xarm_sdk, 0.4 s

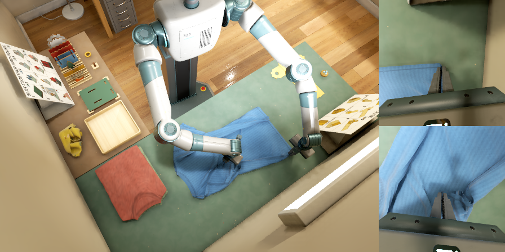R 650 -51 22, -1 0 -100, 90 44 -1, 5. L 774 315 15, 0 0 -100, 98 19 0, 5. Base. Camera 859 -393 1452, -32 16 -94, 42 91 1
right.set_servo_cartesian([650.1, -51.4, 21.9, -179.7, -0.1, 115.9])
right.set_gripper_position(34)
left.set_servo_cartesian([774.5, 314.6, 14.7, 180.0, 0.2, 100.8])
left.set_gripper_position(33)
base.move(0.0, 0.0, 0.0)

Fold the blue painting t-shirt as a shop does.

right.set_servo_cartesian([653.1, -49.0, 21.9, -180.1, 0.0, 115.9])
right.set_gripper_position(1)
left.set_servo_cartesian([769.8, 314.1, 13.1, 180.0, 0.2, 100.8])
left.set_gripper_position(0)
base.move(-0.1, 0.2, 0.0)
